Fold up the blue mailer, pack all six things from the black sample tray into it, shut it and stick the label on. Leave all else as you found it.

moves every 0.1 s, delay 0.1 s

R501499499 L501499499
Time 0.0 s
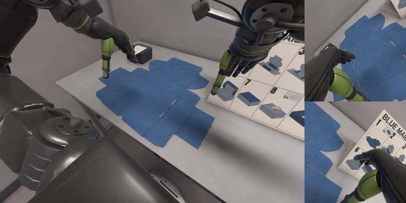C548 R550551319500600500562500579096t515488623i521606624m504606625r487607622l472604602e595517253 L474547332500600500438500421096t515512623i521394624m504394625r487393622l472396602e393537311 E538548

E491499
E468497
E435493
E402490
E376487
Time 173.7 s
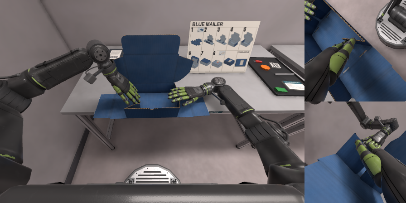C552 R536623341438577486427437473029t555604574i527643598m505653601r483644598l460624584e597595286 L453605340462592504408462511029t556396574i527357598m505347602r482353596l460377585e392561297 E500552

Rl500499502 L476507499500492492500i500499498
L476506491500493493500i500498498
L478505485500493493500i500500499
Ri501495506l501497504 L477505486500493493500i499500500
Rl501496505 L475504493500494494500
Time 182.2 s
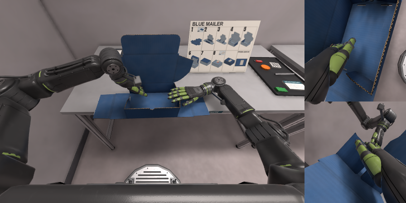C552 R536623341438578486427437473029t555604574i527642598m505653601r483644598l460623585e597595286 L472605332476592469443461428028t556396574i527359601m504347602r482354596l460377585e399560303 E500552

Ri501495506 L489499491499506501500r500499499
L486499493499506501500i500501500
Rl500496504 L484498496499506501500i500497496
L482497500499505501500
L480497501499504501500
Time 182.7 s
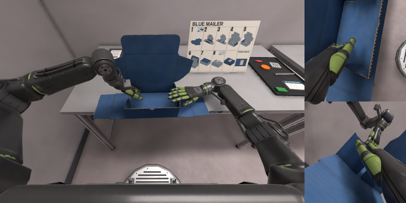C552 R536622341438578486427437473030t555604574i527644596m505653601r483644598l460623585e597595287 L465604329471591470436458435027t556396574i526361603m504347602r482353596l460377585e394560299 E500552

Ri500493508l499497504 L480498502500504500500r500501500
Rl499498503 L481498502500504500500r500500499
L482499503500504500500i500501500r500501501
Rl500497503 L482502504501504499500i500497496r500501501
Rl500498503 L483505507501505498500
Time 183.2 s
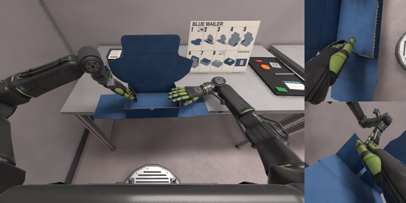C552 R536622341438577486427437473030t555604574i527644597m505653601r483644598l460623585e597595287 L454604330468591472431458441027t556396574i526360601m504347602r482354595l460377585e387559293 E500552

Rl500497503 L484508509501505498500r500501501
Rl500497504 L485507509502504498500
L484505508503504498500
Rl501497503 L483504506502505497500i500501500
Ri501494507 L482504504502505496500i501497496
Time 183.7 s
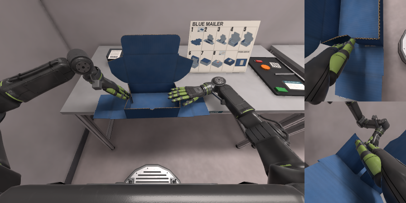C552 R536622341438577486427437473029t555604574i526643597m505653601r483644598l459624584e597595287 L444607335470593479424463446028t556396574i526359601m504347602r482355597l460377585e381561286 E500552

Ri501494506 L483503502503504496500
Ri501495506l500495505 L484501500503504496500
Rl500496504 L487500499502504497500
Ri501495505l500496504 L490501499502504497500
Ri501491508l500497503 Li500501500
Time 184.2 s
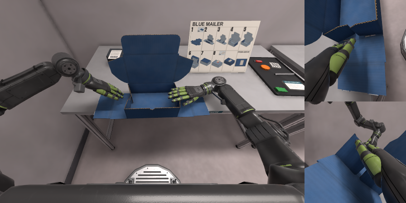C552 R536622341438577487427437472030t555604574i527644597m505653601r483644598l460623586e598595287 L437609335475596485418471451028t556396574i527359600m504347602r482355597l460377585e377561279 E500552

L499500500i500497496
Ri501496503l500497502 Li500497496
Ri501498502l500497502
Ri501499501l500497502
Ri501499501l500497502
Ri500499501l500497502
Ri500500501l500498501 L501499501
Ri501500500l501498501
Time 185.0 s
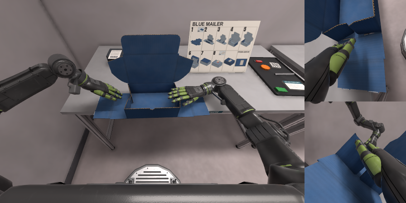C552 R536622341438577488427437472027t555604574i527640600m505653601r483644598l460624584e598595286 L435609335476596486417473452028t556396574i526360601m504347602r482355597l460377585e375561277 E500552

Ri501500500l501499500
Ri501500500l500499500
Ri501501500l500499500
Ri501500500l500499500 Lt501501501
Rl500499500 Lt520516507i499500499m500502502r500501501
Ri500498503l500499499 Lt530547523i497502501m500505503r502503503l501500500
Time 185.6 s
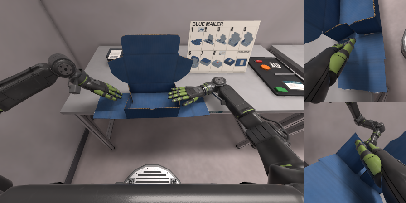C552 R536622341438578487427437473030t555604574i527645595m505653601r483644598l460626581e598595286 L435609335476596486417473452028t557397574i526360601m504347602r482355597l460377585e375561277 E500552

Ri500498503l499499499 Lt515580536i496508504m500516506r503507505l504499500
Rl499499499 Lt475600535i496506502m500519504r504511506l507499499
Ri501496505l499499499 Lt434596513r503507503l508498499
Ri501496505l500499499 Lt443561497i499503500
Ri501495506l500499499 Lt464531489i500502501m500502500r501503500
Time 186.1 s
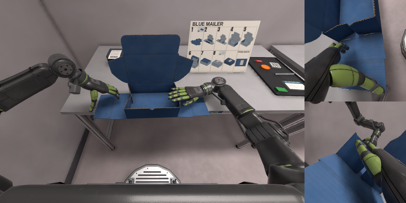C552 R536623341438578487427437473031t555604574i527646594m505653601r483644598l459627579e598595286 L435609335476596486417473452096t538517617i521368606m504368608r487366604l468375583e375561277 E500552

Rl500499499 Lt487512492r501503501
Rl499499499
Ri501494507l499499499 Lt498502497
Rl499499499 L501501500
Ri501493507l499499500 L501503499500501499500
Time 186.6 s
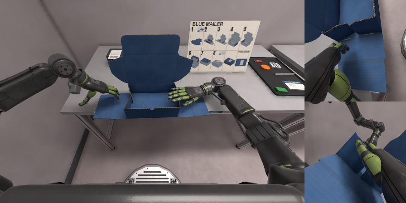C552 R536623341438578486427437473030t555604574i527645595m505653601r483644598l459628578e597595286 L435609335476596486417473452096t515536607i521370607m504369608r488369605l470377586e375561277 E500552

Ri501493508l499499500 L500506498501502498500e497498495
Rl499499500 L499509498502503498500
Ri501494507l499499500 L499512498502503497500
Ri501494507l500499500 L499515497501504496500
Ri501493507l500499500 L498514497502504496500
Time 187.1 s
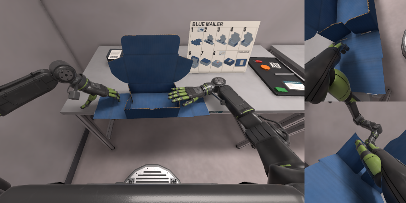C552 R536623341438578486427437473030t555604574i527644596m505653601r483644598l459628578e597595286 L435614334480597490413477455096t515536606i521370607m504369608r488369605l470377586e374562275 E500552

Rl500499500 L498514498502503497500
R499509498i501493507l499499500 L499512499501502498500
R499507498i501494507l499499500 L499509500501502499500
R499504499i501494507l499499500 L499508499500502499500
R499503499l500499499 Lm499500501
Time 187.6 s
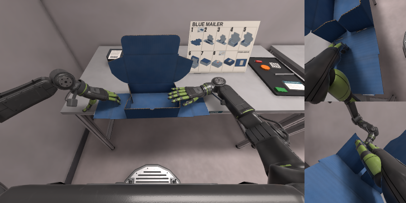C552 R536623341439578486427437474029t555604574i526642598m505653601r483644598l459627579e597595287 L434620334485599494410484459096t515536606i521370607m504369607r488369605l470377586e373564272 E500552

R499502499i501496504l500500498 L500505499498500502500
Ri501497503l500501497
Ri501498502l500501496
Ri501499501l500501496
Ri501499501l500501496 Lm499501502
Ri501500501l499501496
Ri501500501l499501496
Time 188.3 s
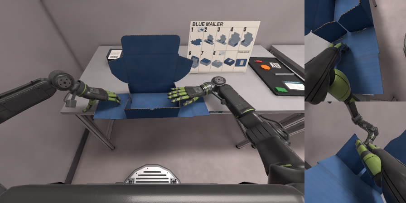C552 R536622341440578485426438474028t555604574i527641599m505653601r483644598l460627580e598595286 L434620334487599495410486459096t515536606i521370607m504369607r488369605l470377586e372564270 E500552

Ri501499501l499501496 Lm499501503
Ri501498503l500501496
Rl500501495
Ri501497503l500502495
Ri501497503l500499500
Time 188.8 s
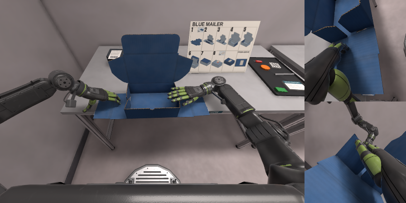C552 R536622341440578485426438474030t555604574i527645596m505653601r483644598l459628577e598595287 L434620334487599495410486459096t515536606i521370607m504369608r488369605l470377586e372564270 E500552

Ri501498502l501495507 Lm498501502
R500502500i501497502l501492511
Rl501495508
Ri500498502l500497505
Ri500498503l499498504
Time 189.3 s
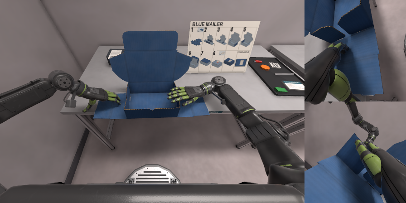C552 R536622341440579486426438473028t555604574i528641598m505653601r483644598l461624583e598595287 L434620334487599495410486459096t515536606i521370607m504370608r488369605l470377586e372564271 E500552

Ri499498503l498498503
Ri500498502l498496504
Ri500500501
Rl498494507
Ri501500500l497497502
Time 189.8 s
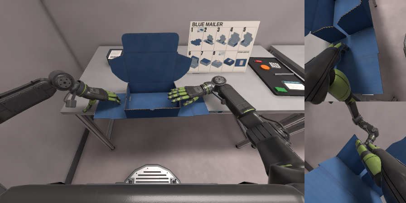C552 R536621341439578487427438472030t555604574i526644597m505653601r483644598l462622587e598595287 L434620334487599495410486459096t515536606i521370607m503369608r488369605l470377586e372564271 E500552

Ri501499501l496498501 Lm500502502
Rl496499500
hold
Ri501499500l496499500
Rl496499499
R499505501i501499501l495499499 Lm500502503
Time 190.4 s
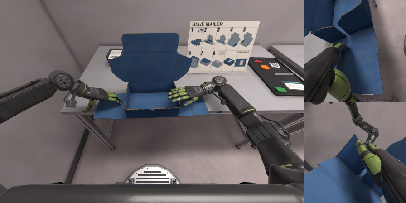C552 R536621341439578487427438472030t555604574i526644597m505653601r483644598l461622587e598595287 L434620334487599495410486459096t515536606i521370607m503369608r488369605l470377585e372564271 E500552

R497504500i502499501l496499498
R496504500 Lm500503503
R494504500i501498503l498499498
R493503499498500499500i501499502l499499499
R492503498i501498503l500500499
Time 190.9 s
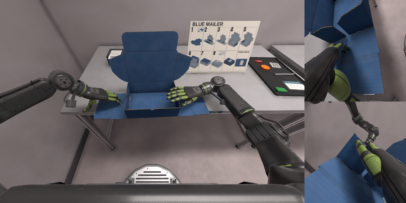C552 R534622340440578486426438474030t555604574i527645595m505653601r483644598l457621584e597596286 L434620334487599495410486459096t515536606i521370607m504369608r488369605l470377585e372564270 E500552

R492503499i501497504
R492503499i501496505
R493502499l501501501
R494502499t499500500l502501501
R495502499i501496504
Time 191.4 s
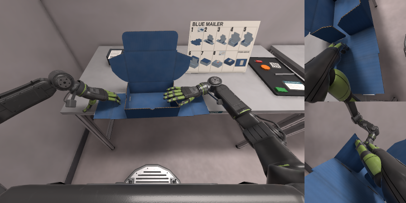C552 R531622340440578485426438474030t556604574i527645595m505653601r483644598l457622583e596596287 L434620334487599495410486459096t515536606i521370607m504369608r488369605l470377585e372564270 E500552

Rt499501501i500496504l502499501
Rt501500501i499496504l502499502
R497502500
Rt499500501l501499502
Rt495501501i499499502
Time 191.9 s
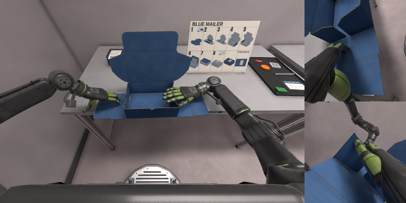C552 R530622340439578484426438474029t558603574i528642598m505653601r483644598l461623584e595597287 L434620334487599495410486459096t515536606i521370607m504370608r488369605l470377585e372564270 E500552

Rl499498502
Ri498499502l499498503 Lm500502502
hold
Rt496502501i499498502
R498505500i500499501l499499501
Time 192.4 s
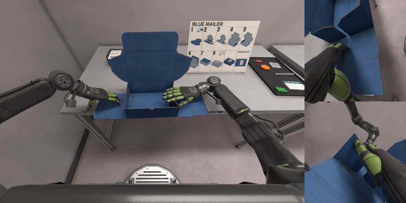C552 R530622340439578485427437473031t557603575i526644597m505653601r483644598l461623585e595597287 L434620334487599495410486459096t515536606i521370607m504370608r488369605l470376585e372564270 E500552

R497508499t495502500i500499501
R498510499i500498502l498499501 L498500498
R499512500t498500501 L497494497498500502500
Rt497500502i501496504l498498503 L491488496500500499500
R498511499i501496505 L484485496502500495500m500501500
